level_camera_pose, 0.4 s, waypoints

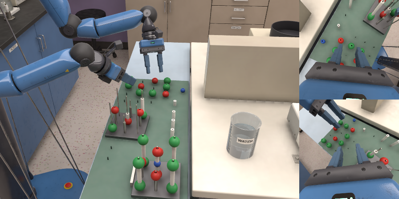R -89 562 954, 57 67 47, 64 0 -77, 41. L 11 596 1078, 11 85 -52, -98 -1 -21, 41. Base. Camera 714, -1 57 82, 100 2 0
R478640488557567547564500423041 L503649519511585448402499479041 B500500500

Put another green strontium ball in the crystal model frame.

R487663513561557555567500426041 L517663536513582444402500479041
